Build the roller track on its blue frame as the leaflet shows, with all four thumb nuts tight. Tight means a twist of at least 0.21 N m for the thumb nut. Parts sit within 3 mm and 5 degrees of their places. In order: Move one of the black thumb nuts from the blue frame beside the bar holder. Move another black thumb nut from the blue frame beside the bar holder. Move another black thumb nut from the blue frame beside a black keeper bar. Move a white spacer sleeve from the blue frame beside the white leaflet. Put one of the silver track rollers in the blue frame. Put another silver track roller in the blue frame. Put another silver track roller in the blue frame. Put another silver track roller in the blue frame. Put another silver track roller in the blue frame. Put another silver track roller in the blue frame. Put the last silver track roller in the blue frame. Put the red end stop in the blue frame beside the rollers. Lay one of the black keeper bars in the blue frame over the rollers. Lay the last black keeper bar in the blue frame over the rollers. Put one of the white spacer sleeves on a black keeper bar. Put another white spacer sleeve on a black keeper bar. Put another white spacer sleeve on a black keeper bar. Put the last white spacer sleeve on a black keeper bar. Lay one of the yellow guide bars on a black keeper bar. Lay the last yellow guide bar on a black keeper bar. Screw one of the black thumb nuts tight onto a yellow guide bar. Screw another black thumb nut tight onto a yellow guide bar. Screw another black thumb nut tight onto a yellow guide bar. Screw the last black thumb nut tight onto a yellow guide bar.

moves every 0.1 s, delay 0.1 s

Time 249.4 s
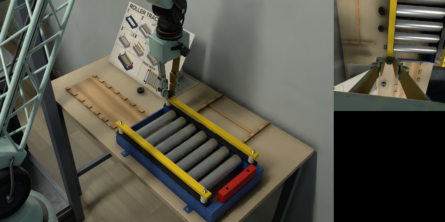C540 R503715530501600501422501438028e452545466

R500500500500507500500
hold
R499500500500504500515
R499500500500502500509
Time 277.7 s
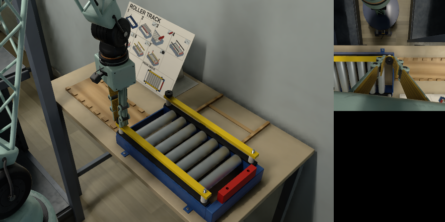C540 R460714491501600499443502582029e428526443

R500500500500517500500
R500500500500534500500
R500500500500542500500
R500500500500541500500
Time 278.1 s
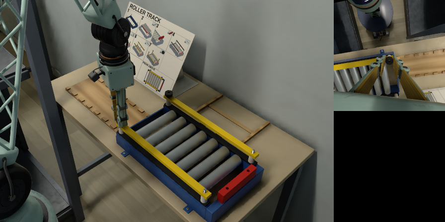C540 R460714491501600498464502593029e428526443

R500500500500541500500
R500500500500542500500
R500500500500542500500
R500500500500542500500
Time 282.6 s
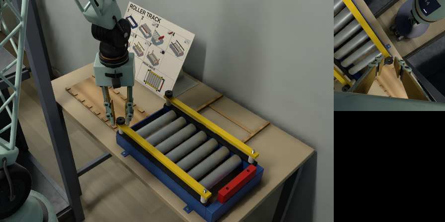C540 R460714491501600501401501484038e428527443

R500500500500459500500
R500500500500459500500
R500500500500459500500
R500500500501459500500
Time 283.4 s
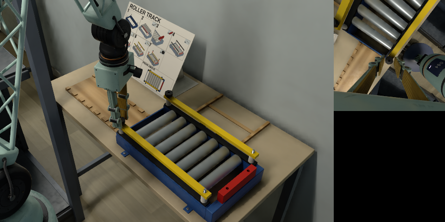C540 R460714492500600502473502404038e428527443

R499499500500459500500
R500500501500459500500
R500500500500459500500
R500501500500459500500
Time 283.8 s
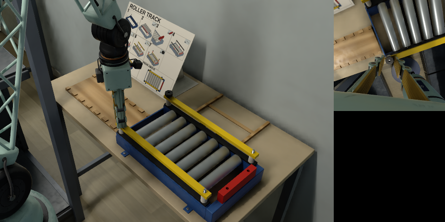C540 R460714492499600502539502408038e428527443

R500500500500459500500
R500500500500459499500
R500500500500459499500
R500500500500459500500
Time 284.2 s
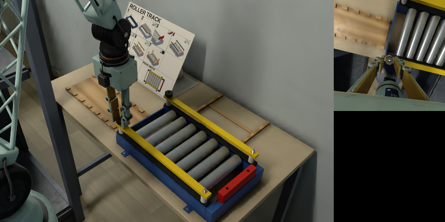C540 R460714492498600501580502441038e428527443

R501500500500459500500
R500500500500459500500
R500500500500459500500
R500500500500459500500
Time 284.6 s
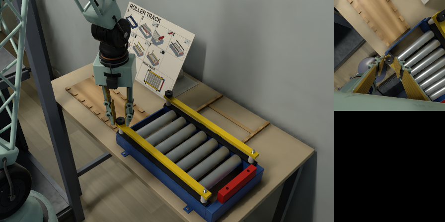C540 R460714492498600500600502504038e428527443

R500500500500459500500
R500500500500459500500
R500500500500459500500
R500500500500459500500
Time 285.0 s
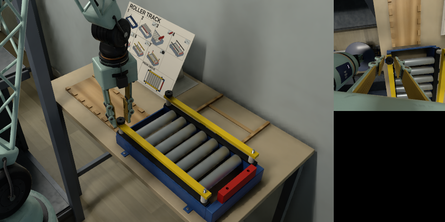C540 R460714491498600499580502560038e428527443

R500500500500459500500
R500500500500459500500
R500500500500459500500
R500500500501459500500
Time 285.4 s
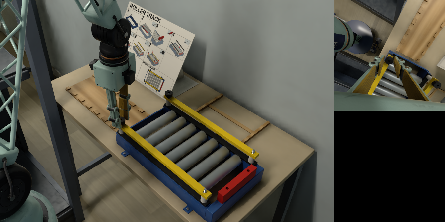C540 R460714491499600498538502592038e428527443

R500500500501459500500
R500499500500459500500
R500500500500459500500
R500500500500459500500
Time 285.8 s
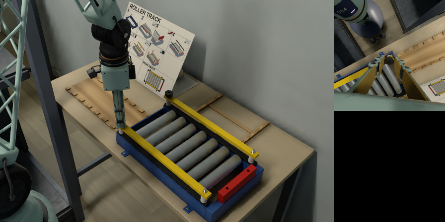C540 R460714491500600499472501596038e428527443

R500500500500463500487
R500500500500475500500
R501500499500488500500
R500500500
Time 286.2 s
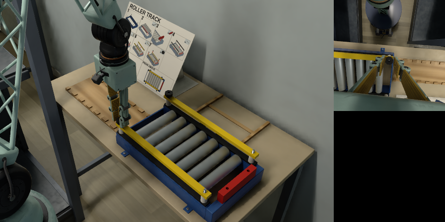C540 R460714491501600499433501574029e428527443

hold
R500500500500500500495
hold
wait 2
R500500500500517500500
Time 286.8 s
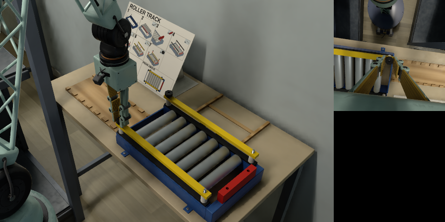C540 R460714491501600499432501573029e428527443

R500500500500534500500
R500500500500542500500
R500500500500541500500
R500500500500541500500
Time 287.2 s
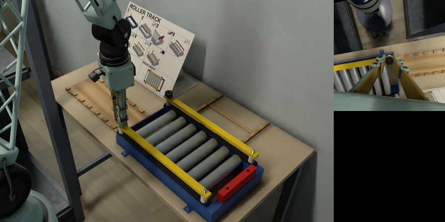C540 R460714491500600499465501594029e428527443

R500500500500541500500
R500500500500541500500
R500501500500541500500
R500501500500541500500
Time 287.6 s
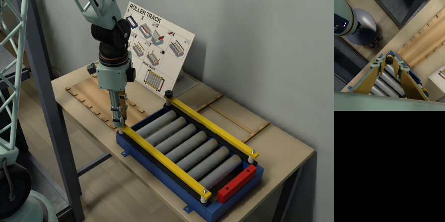C540 R460714491500600499524501597029e428526443

R500501500499541500500
R500501500500542501500
R500501500500541501500
R500501500500541501500
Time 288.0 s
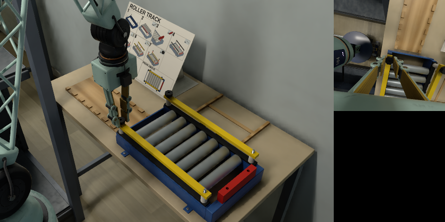C540 R460714491499600499575501566029e428526443

R500501500499541500500
R500501500499542500500
R500501500500541501500
R500500500500541501500
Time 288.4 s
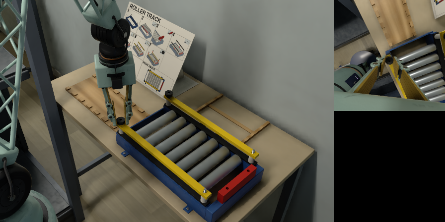C540 R460714492499600500599501511029e428527443

R500500500500541501500
R500500500500541500500
R500500500500542500500
R500500500500542501500
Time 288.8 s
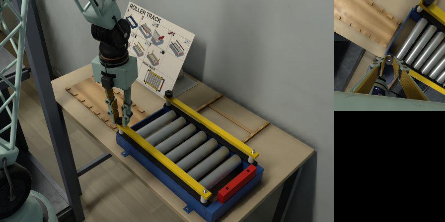C540 R460714492498600501588502453029e428527443

R500500500500541501500
R499500500500541500500
R499500500500542500500
R499500500500542501500
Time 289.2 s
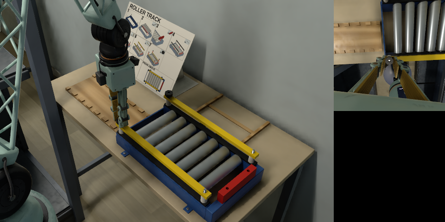C540 R460714492500600502539502408029e428527443

R500500499500541501500
R499500499500541501500
R499500500500541500500
R499500500500541500500
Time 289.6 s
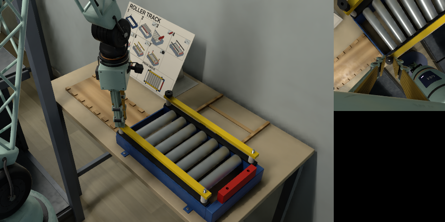C540 R460714492500600502479502402029e428527443

R500500500500541500500
R500500500501542501500
R500500500501541501500
R499500500500541500500
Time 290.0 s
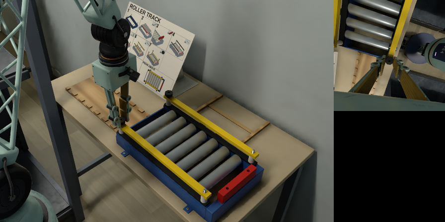C540 R460714491501600502433502426029e428527443

R499500500499541500500
R499500500500541500500
R499500499501541501500
R499500500500541500500
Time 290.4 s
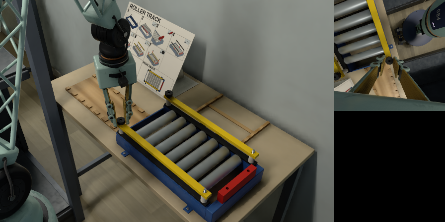C540 R460714491502600501401502485029e428527443

R499500500499537500514
R499500500500525500509
R499500499500512500500
hold
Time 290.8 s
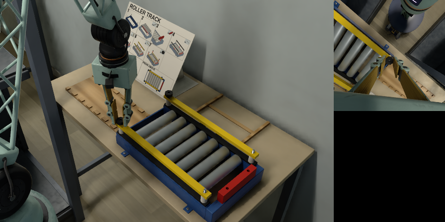C540 R460714491502600500405502530033e428527443

R500499500
hold
hold
hold
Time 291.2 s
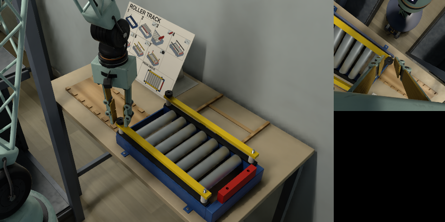C540 R460714491502600500405502531038e428526443

hold
R500500500500483500500
R500500500500467500500
R500500500500459500500
R501500500500458500500
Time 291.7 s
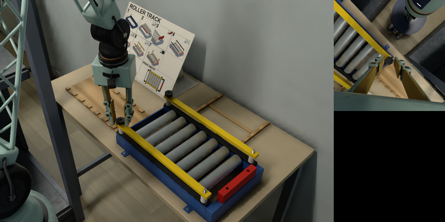C540 R460714491502600500400502501038e428527443

R501501500500458500500
R500501501500459500500
R500500501500459500500
R500499500500459500500
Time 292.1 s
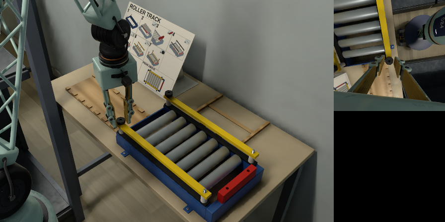C540 R460715492501600501417502444038e428527443

R500500500500459500500
R500500500500459500500
R500500500500459500500
R500500499500459500500
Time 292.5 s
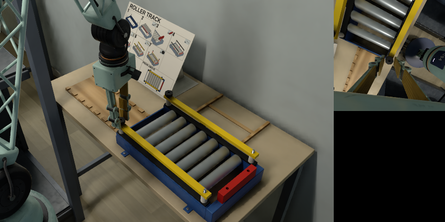C540 R460714492500600502464502407038e428527443

R500500500500459500500
R500500500500459500500
R500500500500459500500
R500500500500459500500
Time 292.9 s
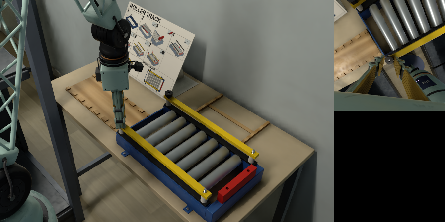C540 R460714492499600502524502403038e428527443

R500500500500459500500
R500501500500459500500
R500501500500459500500
R500501500500459500500
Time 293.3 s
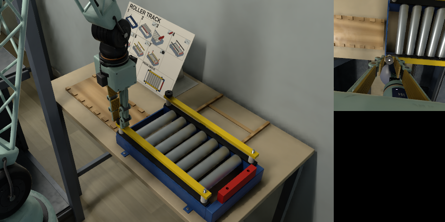C540 R460715492498600501575502433038e428527443

R500500500500459500500
R500500500501459500500
R500499500501459500500
R500499500500459499500
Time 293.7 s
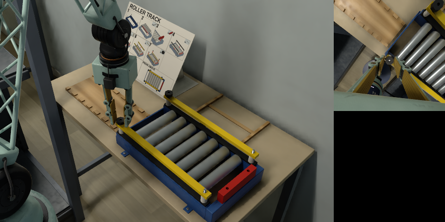C540 R460715492498600500598502480038e428527443

R500499500500459499500
R500500500500459500500
R501500500500459500500
R500500501500459500500
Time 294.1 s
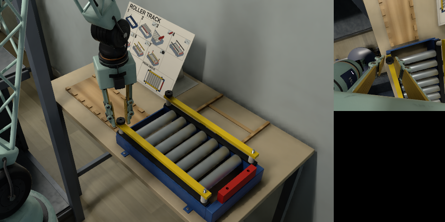C540 R460714491498600499589502546038e428527443

R500500500500459500500
R500500500500459500500
R500500500500460500483
R500500500500470500500
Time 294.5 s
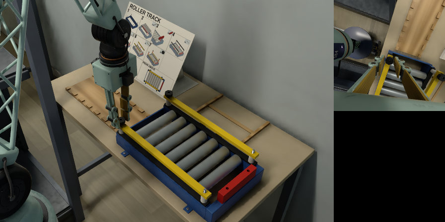C540 R460714491499600498547502588038e428527443

R500500500500484500500
R500500500500494500500
hold
hold
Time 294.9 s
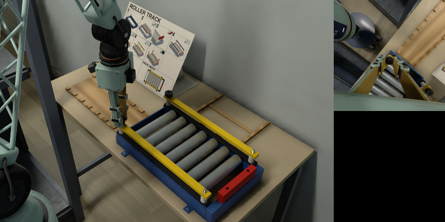C540 R460714491499600498526502597028e428527443

R500500500500501500490
hold
R500500500500500500500
hold
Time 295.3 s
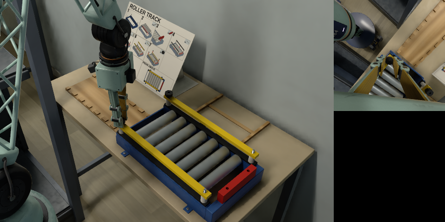C540 R460714491499600498526502596028e428527443

hold
R500500500500517500500
R500500499500534500500
R500500499500542500500
R500500500500542500500
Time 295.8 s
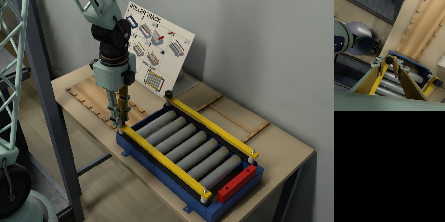C540 R460714491499600499555502584028e428527443

R500500500500542500500
R500500500500542500500
R500500499500542500500
R500500499500542500500
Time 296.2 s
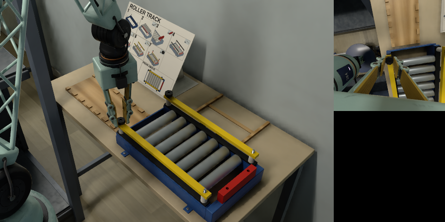C540 R460714492498600500596502529028e428527443

R500500499500542500500
R499500500500542500500
R499500500500542500500
R500500500500541500500
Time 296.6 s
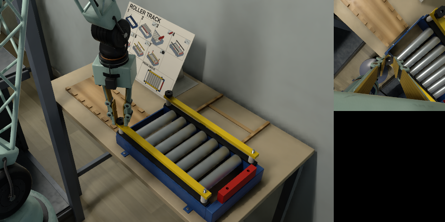C540 R460714492498600501595502468028e428527443

R500501499500542500500
R500500499500542501500
R500500499500542501500
R500500499500542501500
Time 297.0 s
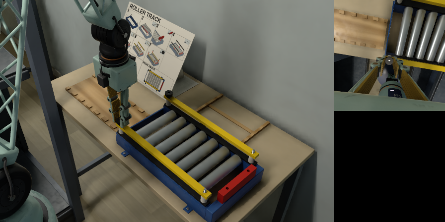C540 R460714492499600502565502424028e428527443

R499500499500542501500
R499500499500542501500
R499500499500542501500
R500500499500542501500
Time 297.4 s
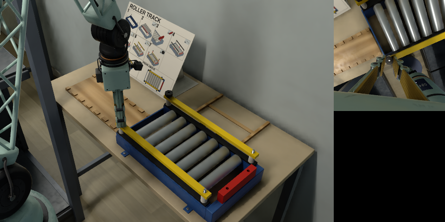C540 R460715492500600502502502400028e428527443

R499500499500540501500
R499500499500534501500
R499500500500528501500
R499500500500526500500
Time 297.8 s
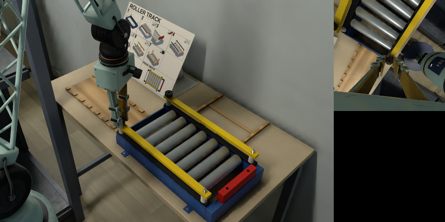C540 R460715492501600502457502410028e428527443

R499500500500526500500
R499500500500526501500
R499500500500525501500
R499500500500525500500
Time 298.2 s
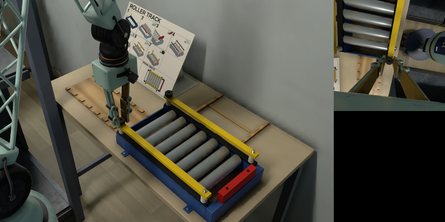C540 R460715491501600501427502432028e428527443

R499500500500526500500
R499500500500526501500
R500500500500524500500
R500500500500518500500
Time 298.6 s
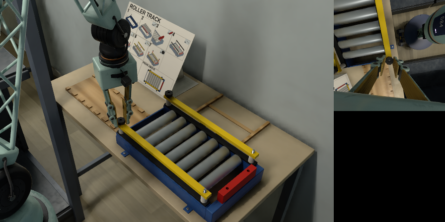C540 R460715491502600501407502462028e428527443

R500500500500495500500
hold
hold
hold
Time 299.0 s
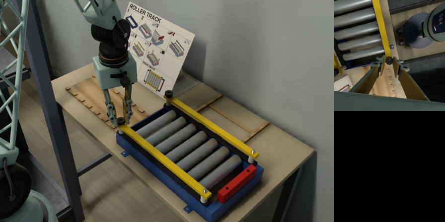C540 R460715491502600501407502462028e428527443

hold
R500500500500505500500
R500500500500510500500
R500500500500510500500
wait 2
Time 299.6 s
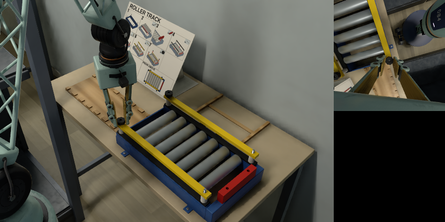C540 R460715491502600501404502470028e428527443

R500500500500502500514
R500500500500502500509
hold
hold
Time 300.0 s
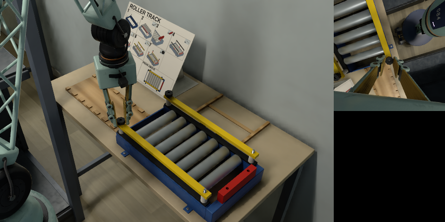C540 R460715491502600501404502471035e428527443

hold
hold
R500493500
R500486500500500500506
R502481500500498500500
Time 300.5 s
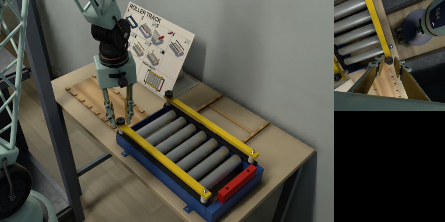C540 R460714491502600500404502472038e427526442

R506483501500496500500
R516487505500488500500
R527491509500480500500
R538495513499473500500
